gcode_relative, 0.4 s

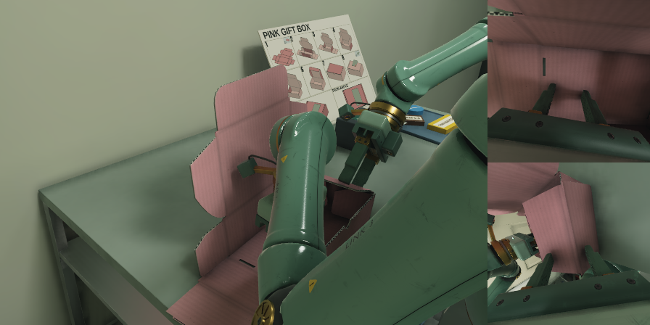R 395 -83 903, -3 70 -72, 12 -71 -69, 61. L 400 88 836, 9 0 -100, 1 -100 0, 49. Base. Camera 42 533 1290, 64 -62 -45, -70 -72 1

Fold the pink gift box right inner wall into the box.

T1 G91 G1 X1.1 Y3.3 Z-8.4 A-6.3 B-0.7 C0.4 S60.1
T2 G91 G1 X0.0 Y0.0 Z0.0 A0.0 B0.0 C0.0 S50.0
